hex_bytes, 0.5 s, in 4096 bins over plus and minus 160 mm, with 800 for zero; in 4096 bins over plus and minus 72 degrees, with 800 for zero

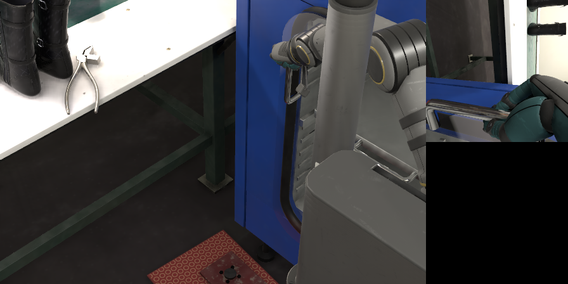R 158 886 1216, 37 79 49, -80 -1 61, 0, tips 14 39 103, 17 45 105, 5 38 102. Camera 1747, -1 67 74, 100 2 0

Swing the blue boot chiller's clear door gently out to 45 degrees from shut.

B837FF54376A825727FFF8008008007FE7F27FF800800800
